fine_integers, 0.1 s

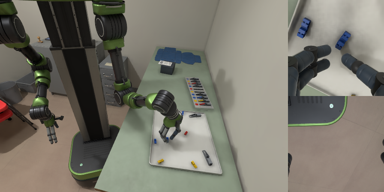R 116 -215 652, 15 3 -99, 98 9 15, 126, tips 0 -75 146, 12 74 147, -12 74 147. L 465 429 866, 14 -8 -99, -12 99 -10, 15, tips 0 16 145, 12 -15 146, -12 -16 146. Base. Camera 860 176 1476, -76 22 -62, 25 97 3
11643,-21455,65215,20562,22517,1899,12610,0,-7497,14554,1152,7375,14669,-1152,7376,14669,46466,42899,86594,-1964,29998,-1416,1487,0,1650,14508,1152,-1535,14639,-1151,-1559,14633,0,0,0

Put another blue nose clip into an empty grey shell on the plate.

11649,-21456,65212,20557,22512,1906,12610,0,-7483,14560,1152,7360,14675,-1151,7360,14675,46424,42991,86247,-1965,30001,-1414,1500,0,1656,14505,1151,-1514,14620,-1151,-1569,14629,10,-5,-1
